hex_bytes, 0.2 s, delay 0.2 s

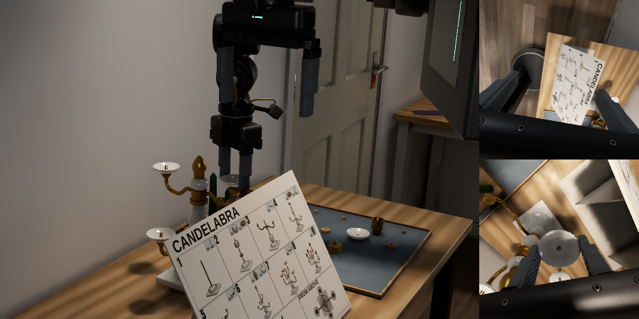R 3 459 1297, 0 100 0, 59 0 -81, 54. L 38 199 872, 0 100 0, -83 0 55, 110. Camera 1507, 1 31 95, 100 -3 0

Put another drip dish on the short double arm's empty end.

8008038078008008009B8800800800800800800000
